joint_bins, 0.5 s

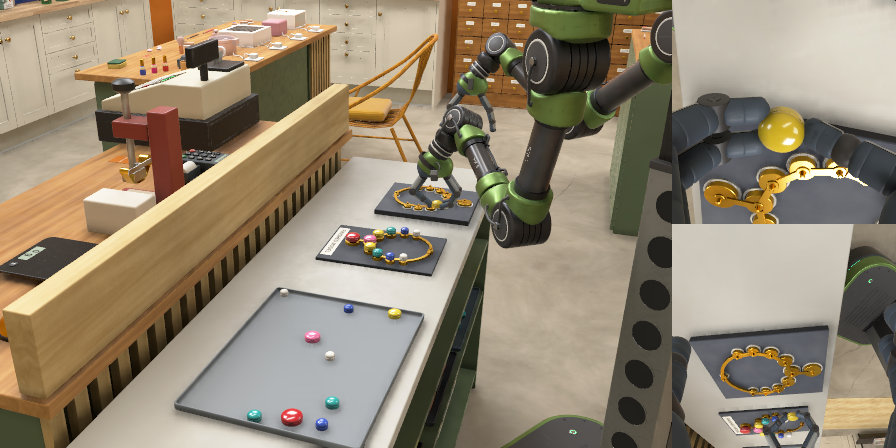R joints 9 42 77 35 -93 153, 700 -231 992, -14 22 -97, -84 -54 0, 126, tips 0 -75 146, 12 74 147, -12 74 147. L joints -23 9 110 -30 -99 -130, 502 92 874, -7 -5 -100, 79 61 -9, 18, tips 0 18 129, 12 -17 131, -12 -17 131. Torso joints 595. Base. Camera -712 1380 1608, 72 -57 -41, -62 -79 0

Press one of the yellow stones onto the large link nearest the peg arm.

128 128 128 128 128 128 255 128 128 128 128 128 128 128 128 128 118 152 95 138 144 114 7 128 128 128 128 128 128 128 128 128 128 128 128 128
